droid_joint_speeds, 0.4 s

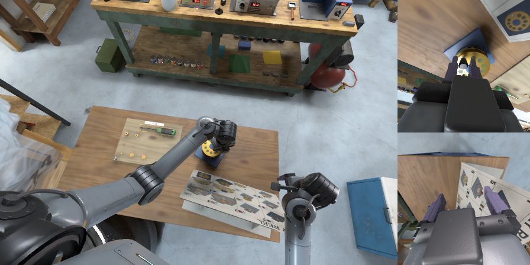R joints 1 16 -19 113 40 -114 40, 401 -245 199, 0 0 -100, -86 -52 0, 94. L joints 19 -6 -14 71 -57 -92 -65, 475 53 105, 0 0 -100, -67 74 0, 28. Torso joints 654. Base. Camera 210 27 912, 33 18 -93, 47 -88 0

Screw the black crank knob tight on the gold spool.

[0.00, 0.00, 0.00, 0.00, 0.00, 0.00, 0.00, 0.00, -0.14, -0.01, -0.08, 0.19, 0.89, -0.06, 1.10, 0.70, 0.000, 0.000, 0.000, 0.000]
